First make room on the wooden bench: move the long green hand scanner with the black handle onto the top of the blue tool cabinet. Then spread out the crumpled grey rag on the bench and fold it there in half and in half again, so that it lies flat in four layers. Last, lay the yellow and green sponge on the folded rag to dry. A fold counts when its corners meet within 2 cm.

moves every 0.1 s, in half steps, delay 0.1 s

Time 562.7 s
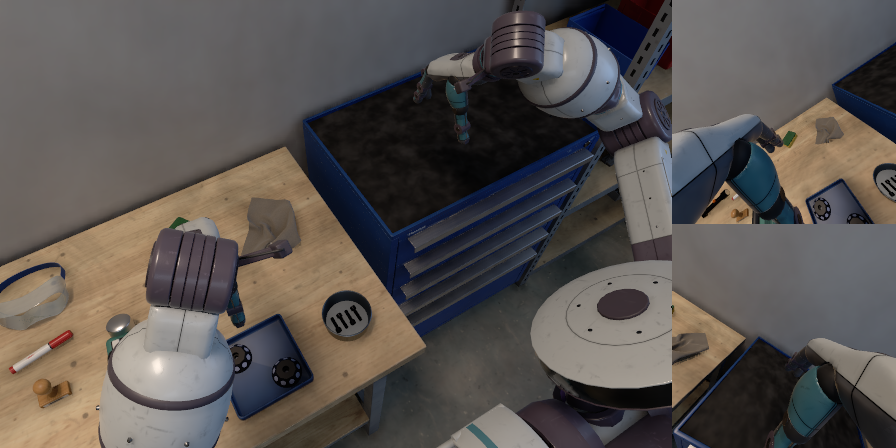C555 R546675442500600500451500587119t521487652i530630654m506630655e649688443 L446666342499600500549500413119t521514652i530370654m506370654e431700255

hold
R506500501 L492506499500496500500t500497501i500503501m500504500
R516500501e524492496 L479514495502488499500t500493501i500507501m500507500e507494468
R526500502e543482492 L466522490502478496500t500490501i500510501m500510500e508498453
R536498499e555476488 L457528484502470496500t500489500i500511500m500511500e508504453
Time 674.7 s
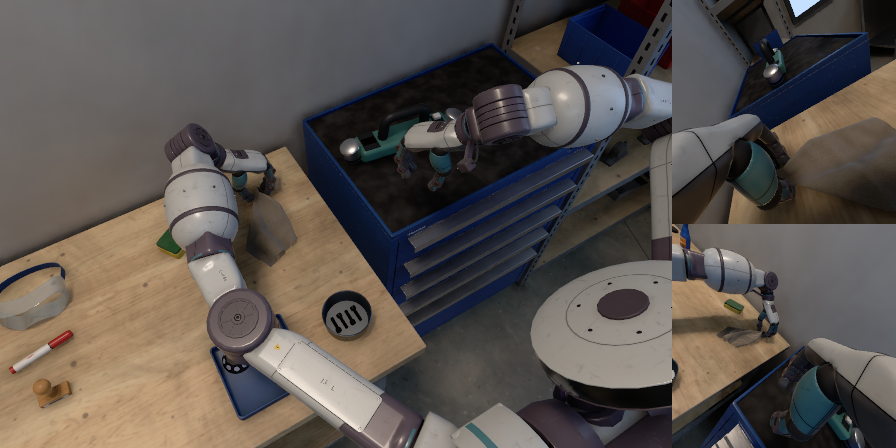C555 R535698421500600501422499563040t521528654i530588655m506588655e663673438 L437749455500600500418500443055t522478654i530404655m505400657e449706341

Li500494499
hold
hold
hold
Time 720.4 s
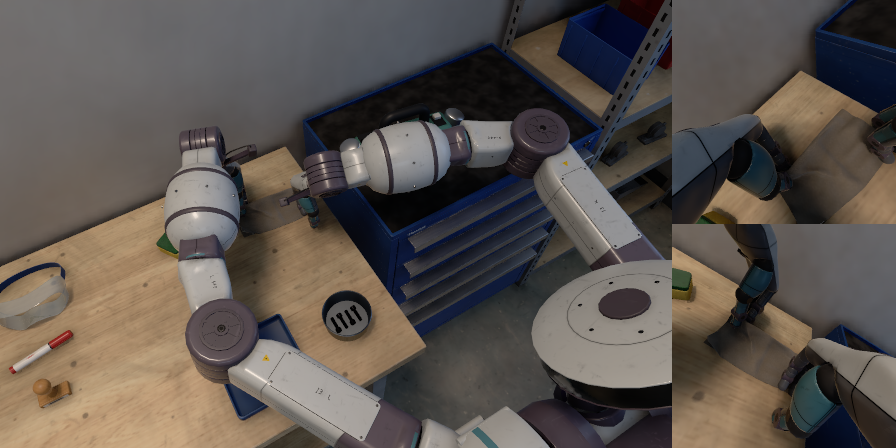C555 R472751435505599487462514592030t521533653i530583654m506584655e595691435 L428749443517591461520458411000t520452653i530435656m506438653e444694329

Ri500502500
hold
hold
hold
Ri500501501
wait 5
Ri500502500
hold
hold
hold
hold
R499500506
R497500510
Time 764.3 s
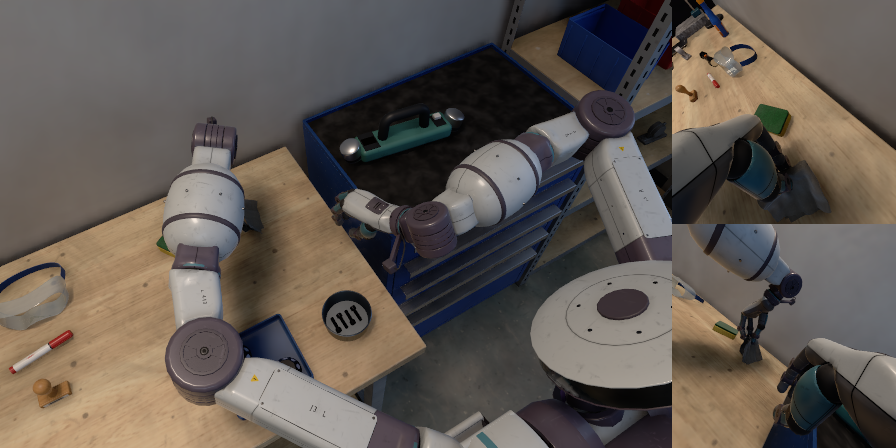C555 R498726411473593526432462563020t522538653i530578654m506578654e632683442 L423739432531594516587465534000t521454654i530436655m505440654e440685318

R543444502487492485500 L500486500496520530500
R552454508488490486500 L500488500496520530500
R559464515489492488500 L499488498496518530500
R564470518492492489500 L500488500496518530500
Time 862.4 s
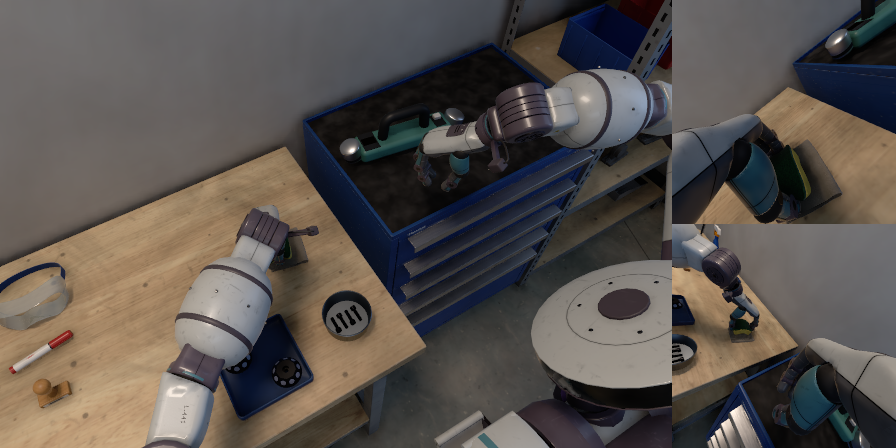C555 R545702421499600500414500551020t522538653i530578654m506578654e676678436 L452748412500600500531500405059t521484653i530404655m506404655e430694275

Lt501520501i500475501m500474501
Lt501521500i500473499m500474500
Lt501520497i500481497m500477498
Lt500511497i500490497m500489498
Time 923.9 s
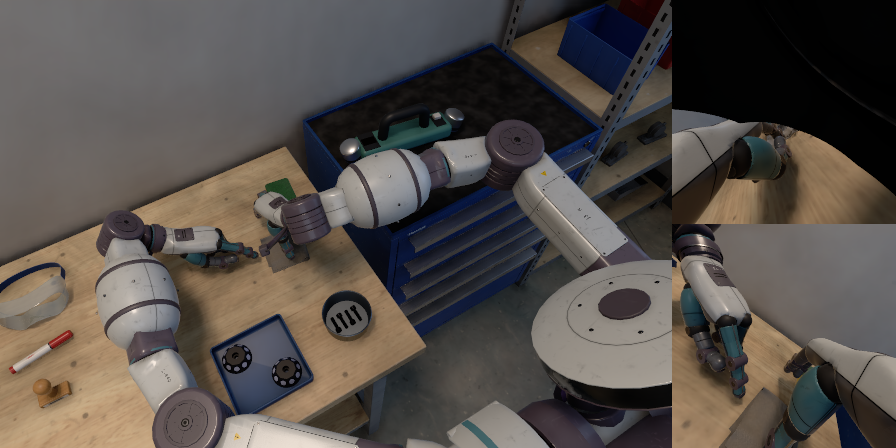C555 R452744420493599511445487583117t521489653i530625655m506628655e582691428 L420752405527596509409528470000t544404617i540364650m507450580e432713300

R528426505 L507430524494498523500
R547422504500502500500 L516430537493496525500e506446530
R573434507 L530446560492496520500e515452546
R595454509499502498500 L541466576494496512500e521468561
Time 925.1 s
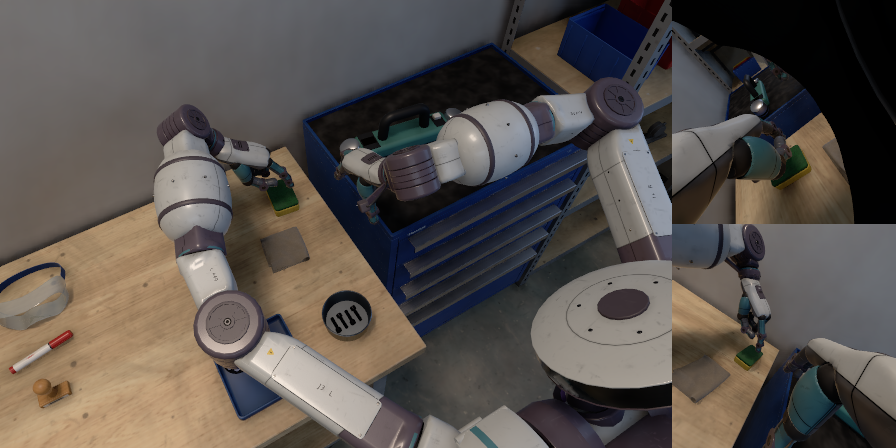C555 R507714423492599512450486586117t521489653i530625655m506628655e631675440 L445732447500600499407500463000t544404617i540364650m507450580e448695337

R576474503 L553514526501500502500
R553484502499502498500 L542516517
R524494503 L521510509
R506500501
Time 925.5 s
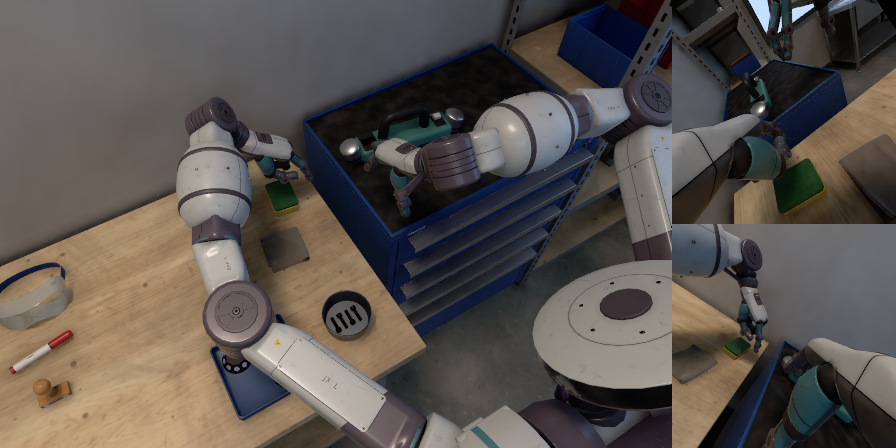C555 R520710424492599512451486586117t521489653i530625655m506628655e643674440 L454734452499600499407498463000t544404617i540364650m507450580e450696339

hold
hold
hold
L501500502
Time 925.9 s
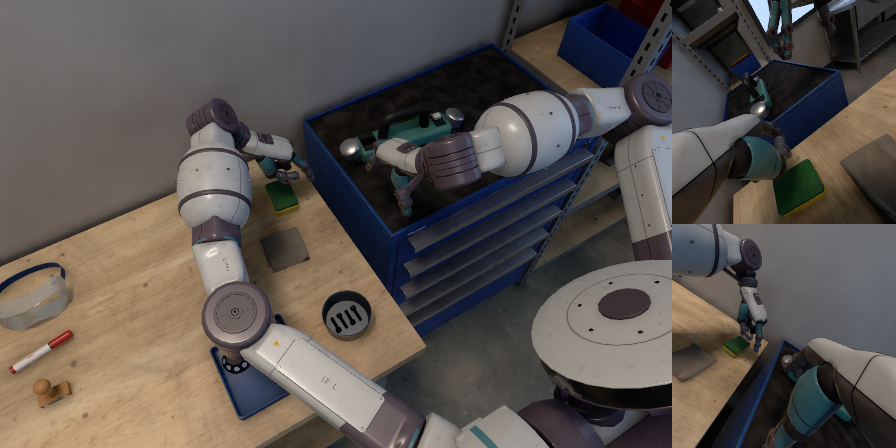C555 R520710424493599511451487586117t521489653i530625655m506628655e642674440 L454734451499600500407499463000t544404617i540364650m507450580e449696339

hold
hold
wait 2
Lt500502502
Lt499520520i497502502m500502514
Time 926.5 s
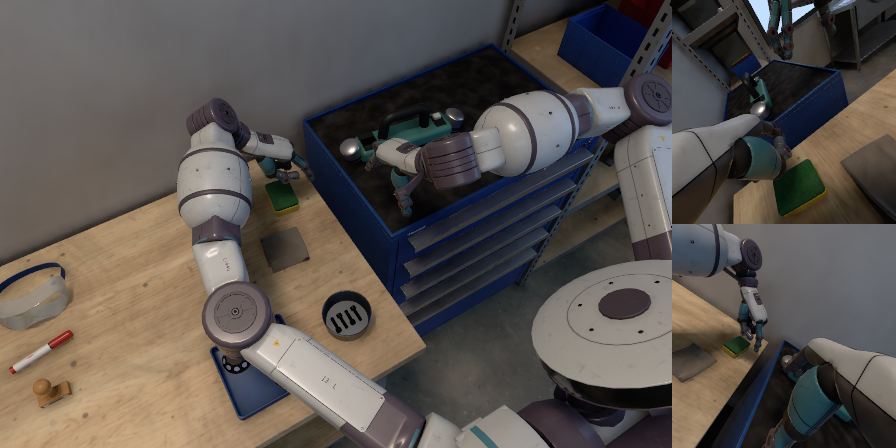C555 R520710424493599511451487586117t521489653i530625655m506628655e642674440 L454734452499600500407499463000t544404617i540364650m507450580e450696339

Lt492551536i493504503m500487549
Lt484582534i491506503m499448569
Lt484581519m499422557
Lt484561501m499433526
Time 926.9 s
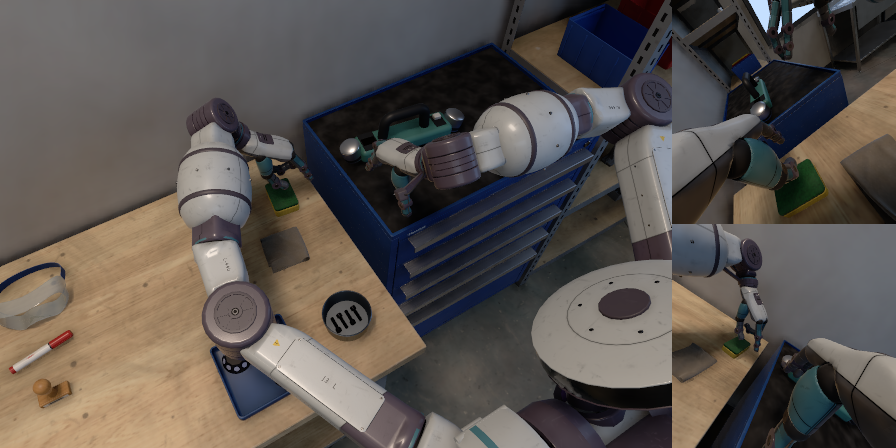C555 R520710424493599511451487586117t521489653i530625655m506628655e642674440 L454734452499600500407499463047t534464655i532368653m507424642e450696339

Lt491534495i499501501
Lt494517496m499487499
Lt498508498
hold
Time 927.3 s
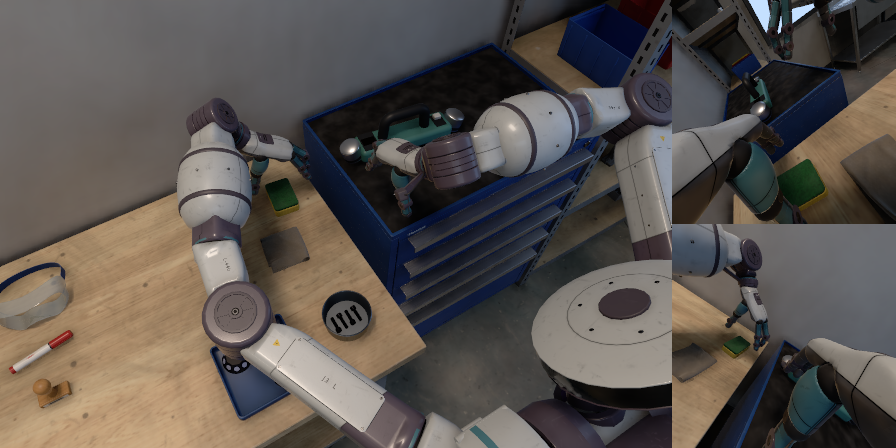C555 R520710424493599511451487586117t521489653i530625655m506628655e642674440 L454734452499600500407499463119t522512652i530370653m506371654e450696339

L501502502t500494501i500505501m500502500
L498518501t500490501i500508501m500506500
L497534502t500489501i500510501m500510500
L497538502t500490500i500510500m500511500
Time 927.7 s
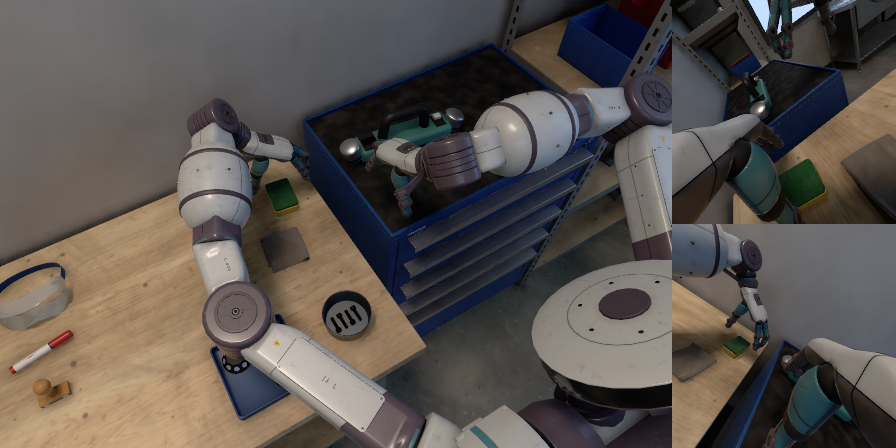C555 R520710424493599511451487586117t521489653i530625655m506628655e642674440 L454737452499600500407499463110t522506653i530377655m506374654e449698339

L498534501t500495500i500505500m500511500e497512492
L499532498t500495500i500504500m500505500e496508491
L499528498i500504500m500505500
L500526500t500493500m500501500
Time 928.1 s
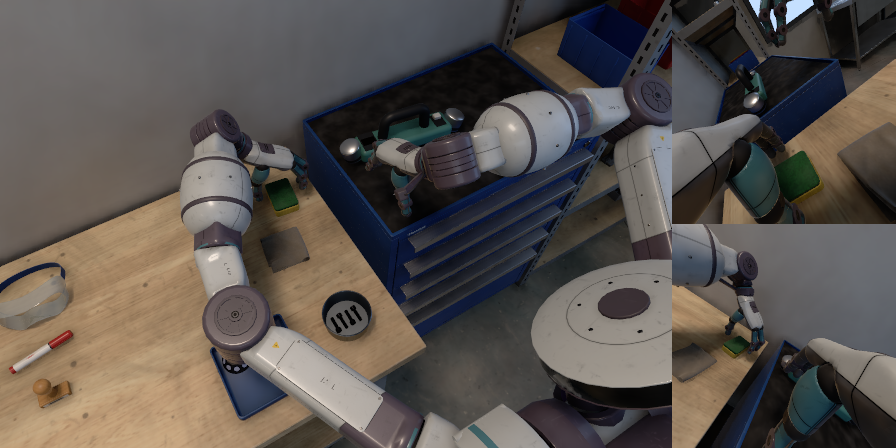C555 R520710424493599511451487586117t521489653i530625655m506628655e642674440 L453744452499600500407499463092t522498653i530385655m506385654e449701339

L500524500t500499500i499500500m500501500
L500516500t500498500i500501500m500501500
Lt500502500
Li500501500
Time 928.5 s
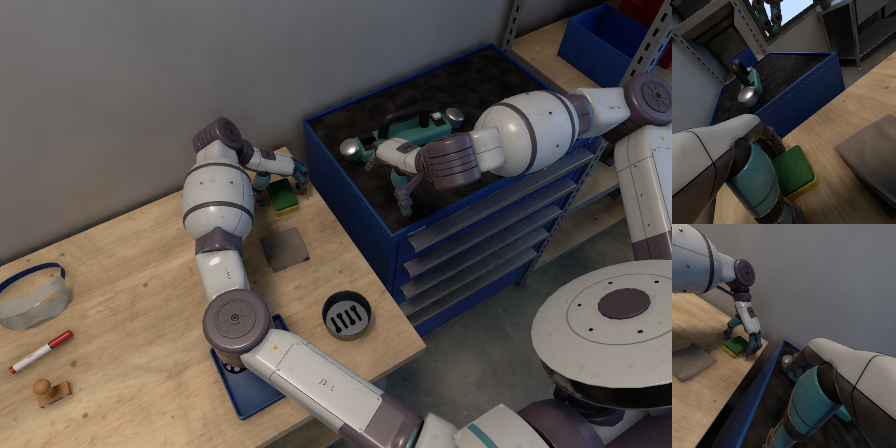C555 R520710424493599511451487586117t521489653i530625655m506628655e642674440 L453748452499600500407499463087t522495653i530387655m506387654e448703339

hold
Lt500498500i500501500m500502500
Lt500494500i500505500m500505500
Lt500491500i500508500m500508500
Lt500489500i500510500m500510500
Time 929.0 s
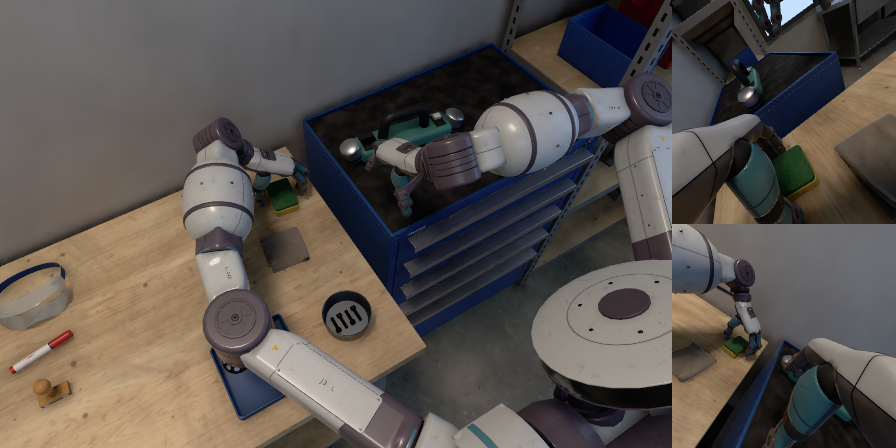C555 R520710424493599511451487586117t521489653i530625655m506628655e642674440 L453748452499600500407499463081t522492653i530391655m506390654e448703339

Lt500489500i500511500m500511500
Lt500499500i500501500m500501500
Lt500488499i500508499m500504499
Lt499500500i500502500m500502500
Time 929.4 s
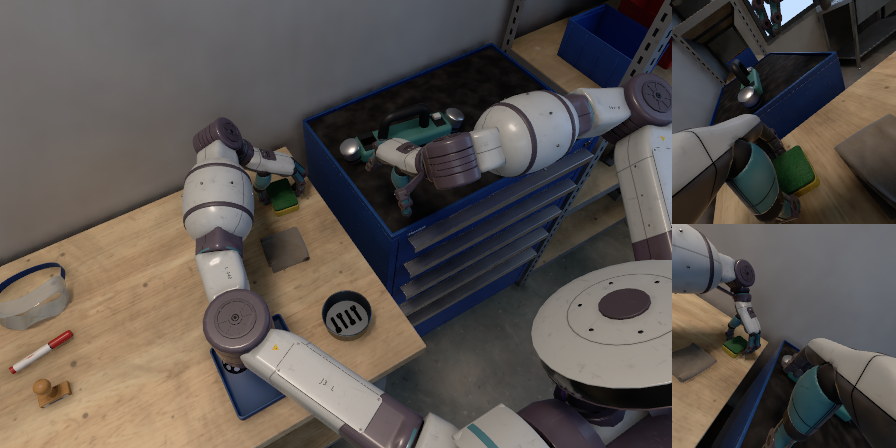C555 R520710424493599511451487586117t521489653i530625655m506628655e642674440 L453748452499600500407499463064t522484653i530399655m506399654e448703339

Lt500497500i500505500m500505500
Lt500499500m500504500
Lt501487498i500508499
Lt502475496i500515498m500506499
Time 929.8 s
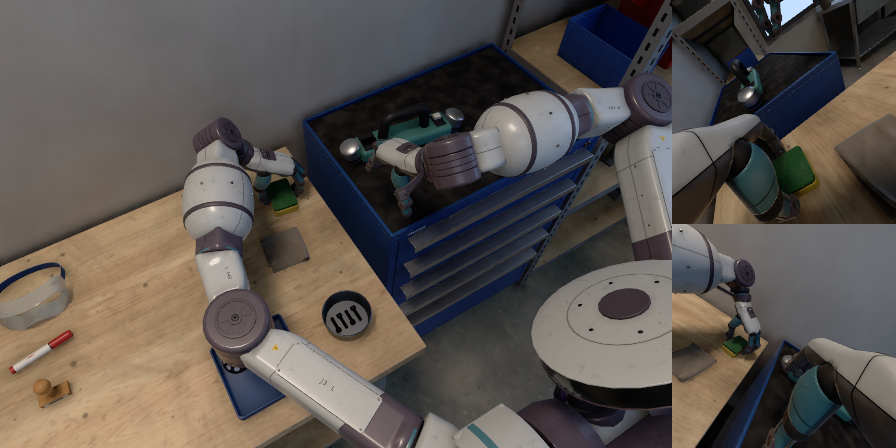C555 R520710424493599511451487586117t521489653i530625655m506628655e642674440 L453748452499600500407499463058t521482653i530403655m506402654e448703339

Lt502470494i500518497m500509498
Lt501480497i500514498
L500496500t500491499i500508499
L500478500t500497500i500505500m500504500
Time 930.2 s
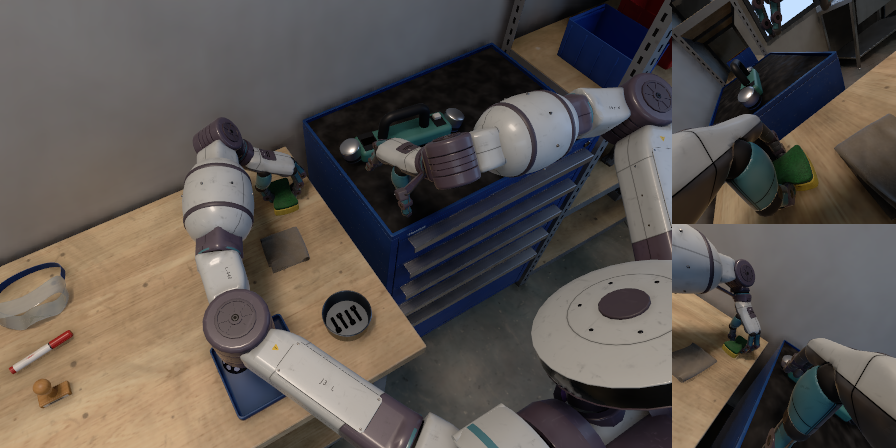C555 R520710424493599511451487586117t521489653i530625655m506628655e642674440 L453748452499600500407499463034t522465651i530413654m506408653e448703339

L502458499t500499500i500503500
L504450488t500499500i500503500
L504452470t500499500i500503500m500503500e484474467
L505468448500502500500t500498500i500502500e470482440
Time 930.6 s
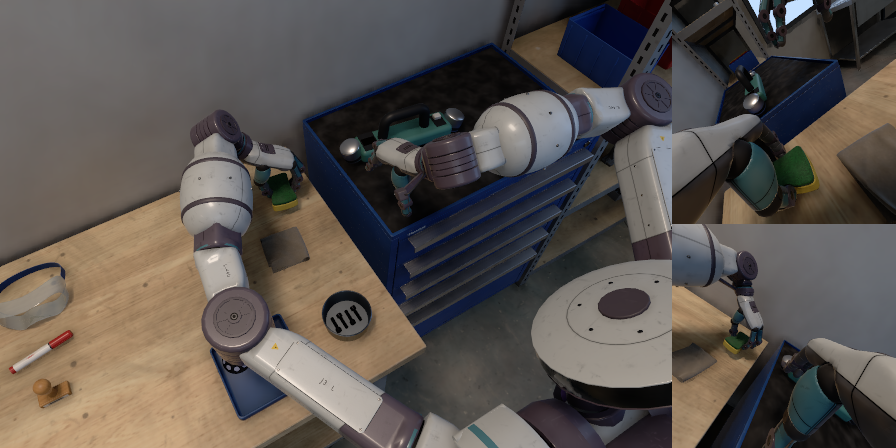C555 R520710424493599511451487586117t521489653i530625655m506628655e642674440 L454740450499600500407499463040t521471653i530412655m506408654e447698336

L508486428t500498500m500502500e460498426
L511496419i500502500e458504412
L510498417500502497500t500497500e462502414
L510500417e467504418
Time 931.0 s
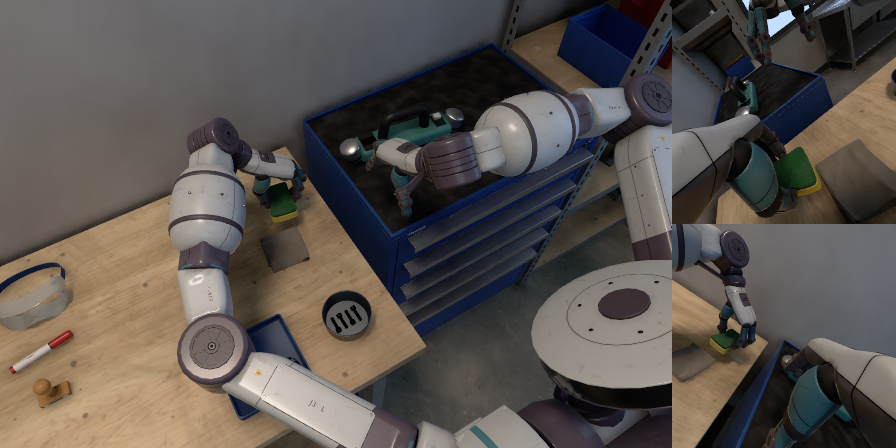C555 R520710424493599511451487586117t521489653i530625655m506628655e642674440 L456737435498600500407498464044t521474654i530411655m506408655e438698318

L511500419499502498500i500502499e472508422
L511502426t501496499e478508430
L509506440498502497500e484508443
L503518463e491508463
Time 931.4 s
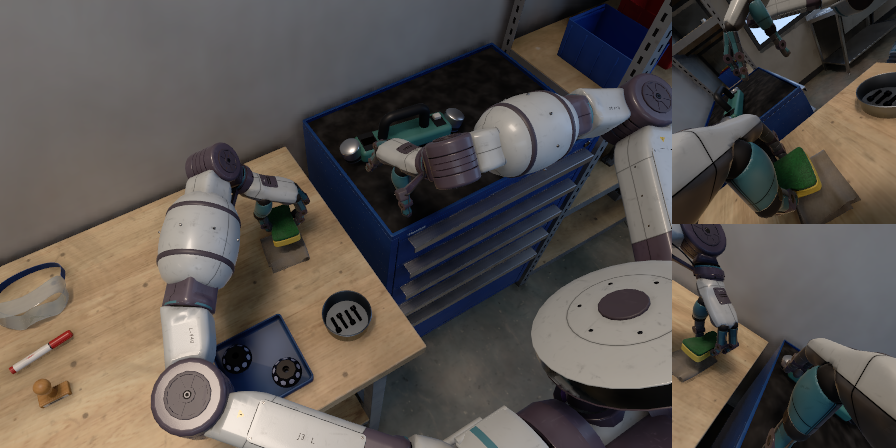C555 R520710424493599511451487586117t521489653i530625655m506628655e642674440 L458737418498600501406498465046t521476654i530410655m506408655e433699302

L501530484499502498500
L500522497m500502500
hold
hold
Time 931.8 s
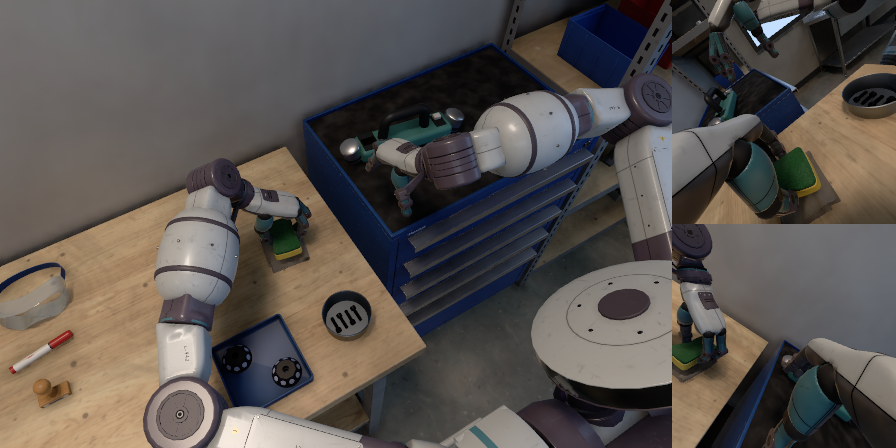C555 R519710424493599511451487586117t521489653i530625655m506628655e642674440 L458741415499600500406499466047t521476654i530410655m506408655e432700300

hold
hold
L500508503
L501514502
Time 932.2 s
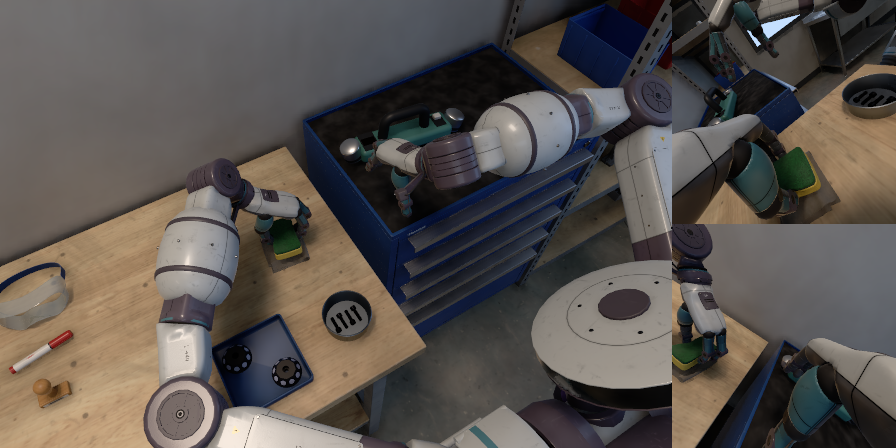C555 R520710424493599511451487586117t521489653i530625655m506628655e642674440 L458741415499600500406499466047t521476654i530410655m506408655e432701301

L500518500
L500516500
L503516500
L503516500
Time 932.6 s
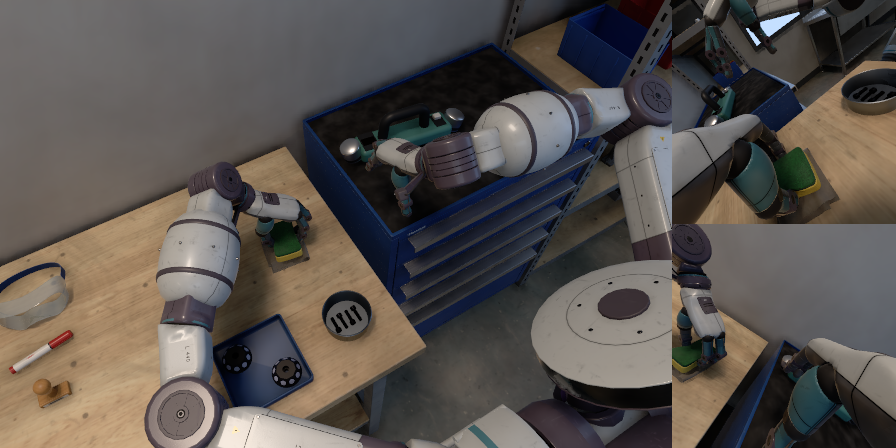C555 R520710424493599511451487586117t521489653i530625655m506628655e642674440 L459745415499600500406499466047t521476654i530410655m506408655e432702300

hold
hold
hold
hold
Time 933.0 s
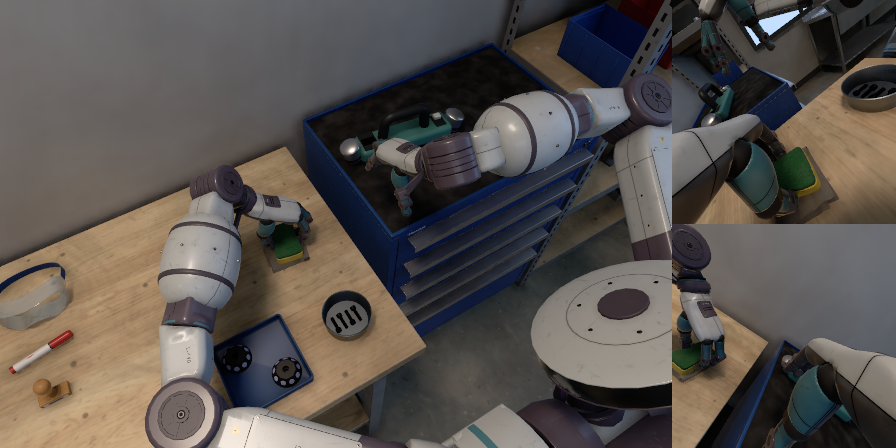C555 R520710424493599511451487586117t521489653i530625655m506628655e642674440 L459746415499600500406499466047t521476654i530410655m506408655e432703300

hold
hold
L499500498
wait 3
Lt500498500i500500501m500500499
Lt500508501i500490501m500491500
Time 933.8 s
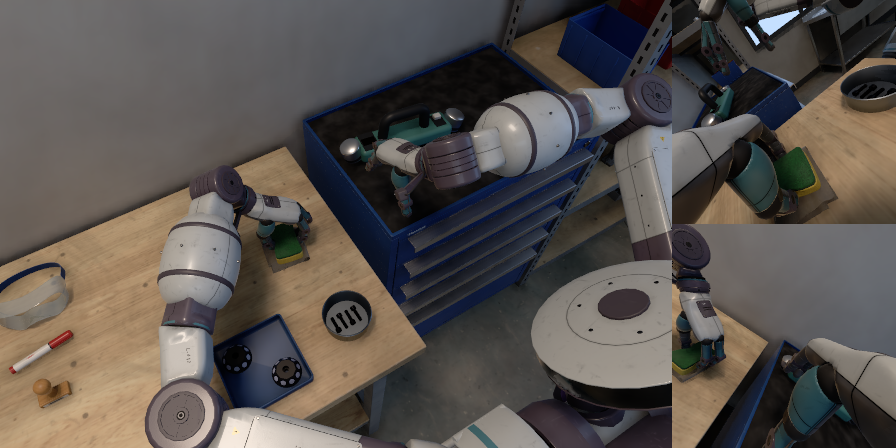C555 R520710424493599511451487586117t521489653i530625655m506628655e642674440 L459746415499600500406499466047t521476654i530410655m506408655e432703300

Lt500519500i500479500m500481500
Lt500521499i500478499m500479500
Lt500517499i500484499
Lt500508499
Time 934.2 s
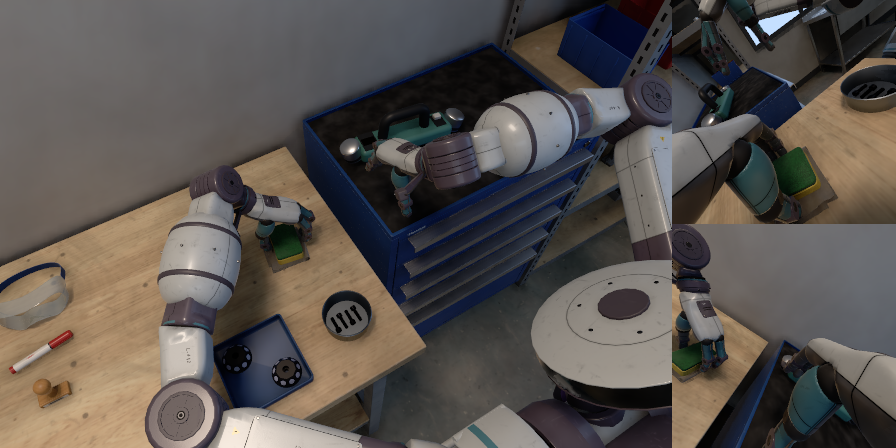C555 R520710424493599511451487586117t521489653i530625655m506628655e642674440 L459746415499600500406499466087t521495654i530388655m506388655e432703300

Li500498500
hold
hold
L500498500
hold
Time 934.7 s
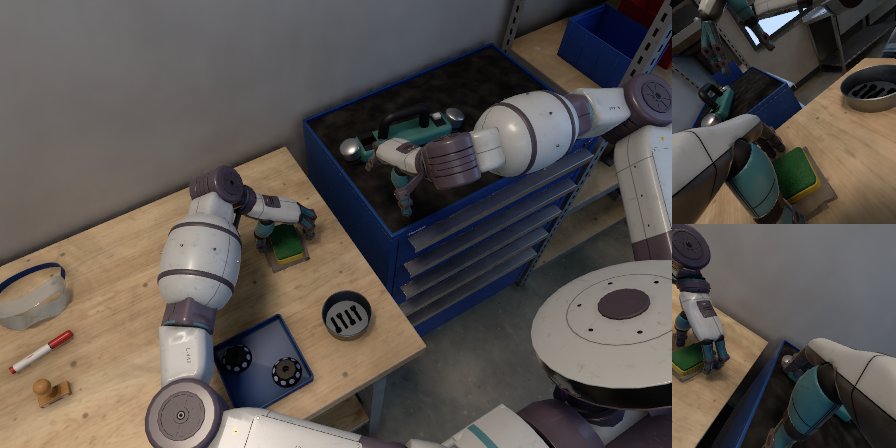C555 R520710424493599511451487586117t521489653i530625655m506628655e642674440 L459746415499600500406499466095t521500653i530384655m506384655e432703300

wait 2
L500498500
L500486500
L503464500e502482506
L500446500e503474508
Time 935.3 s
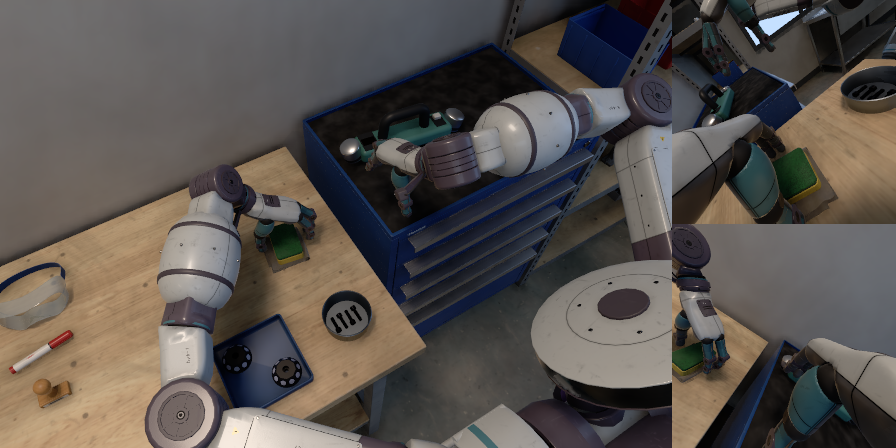C555 R520710424493599511451487586117t521489653i530625655m506628655e642675440 L459744415499600500406499466095t521500653i530384655m506384655e432701300

L497438500e503474505
L481440494e502478503
L461446486501500494500e500486493
L436456479501500492500e498492484
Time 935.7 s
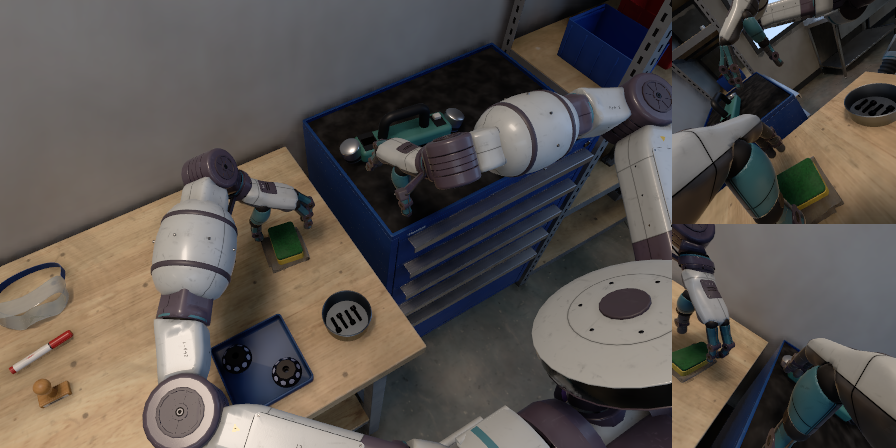C555 R520710424493599511451487586117t521489653i530625655m506628655e642675440 L456731414499600500406499466095t521500653i530384655m506384655e433697300

L413468471503500490500e497498485
L401476464503500490500e496502481
L397480465503500490500e499500488
L398482467503500490500e500502497
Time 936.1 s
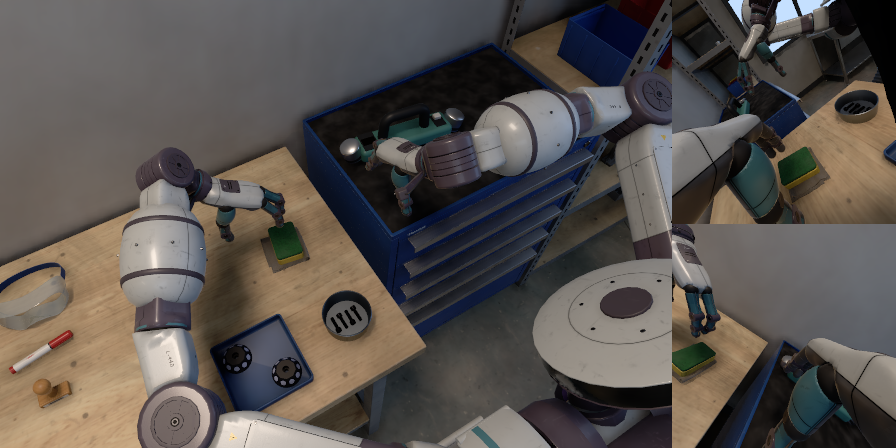C555 R520710424493599511451487586117t521489653i530625655m506628655e642675441 L438724407507600503406508466095t521500653i530384655m506384655e432697297

L403478470503500490500e501496509
R502504499 L419486469500500493500e504500512
L438488478499498496500e502496516
L463490489
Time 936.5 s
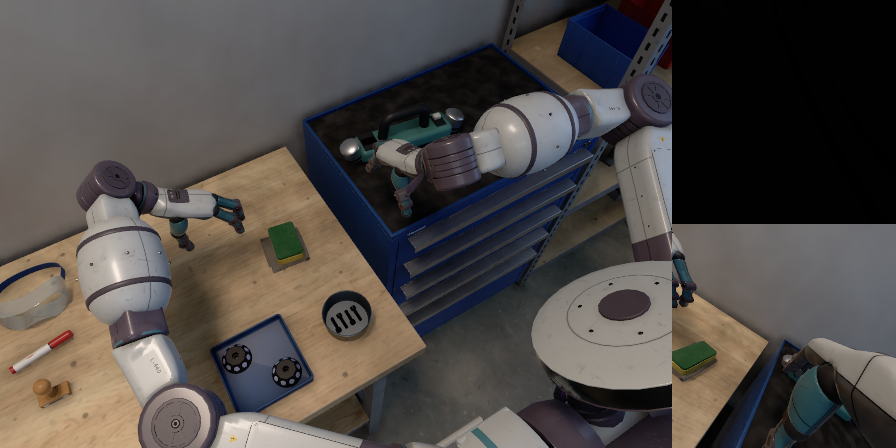C555 R520710424493599512451487586117t521489653i530625655m506628655e642674440 L419720401515599506407516466095t521500653i530384655m506384655e433696299

L487498495500500500500
hold
hold
hold
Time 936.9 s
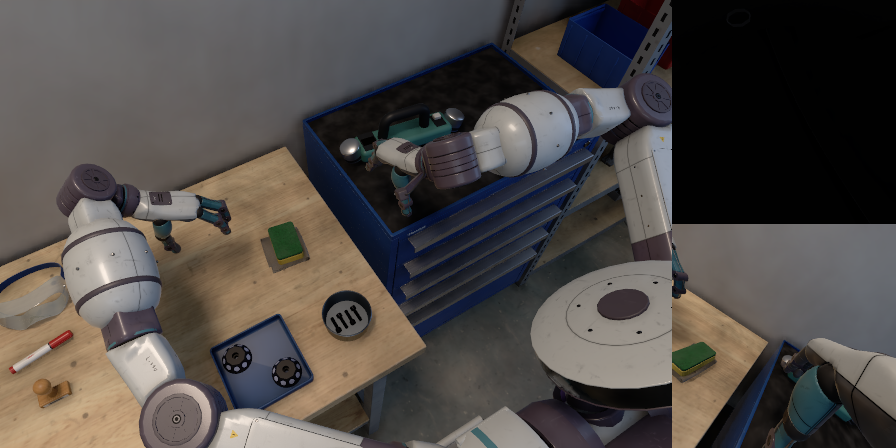C555 R520710424493599511451487586117t521489653i530625655m506628655e642675440 L416719400516599506407517466095t521500653i530384655m506384655e433696299

hold
hold
hold
hold
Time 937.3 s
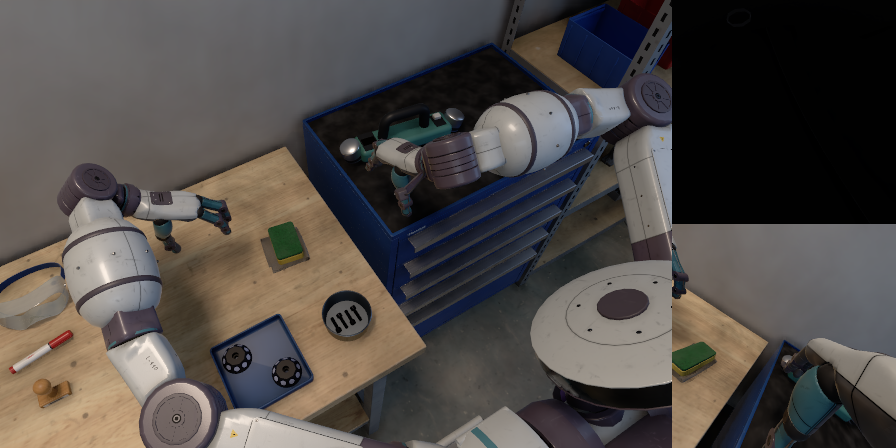C555 R520710424493599511451487586117t521489653i530625655m506628655e642675440 L416719400516599506407517466095t521500653i530384655m506384655e433696299

hold
hold
hold
hold
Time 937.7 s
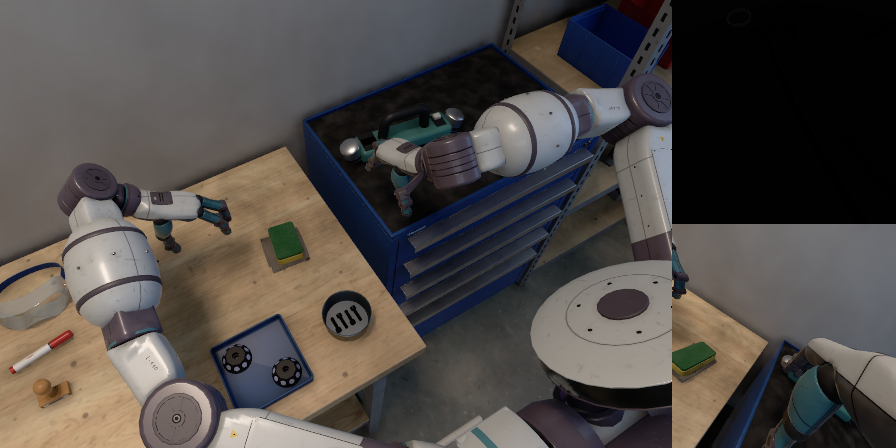C555 R520710424493599511451487586117t521489653i530625655m506628655e642675440 L416719400516599506407517466095t521500653i530384655m506384655e433696299

done
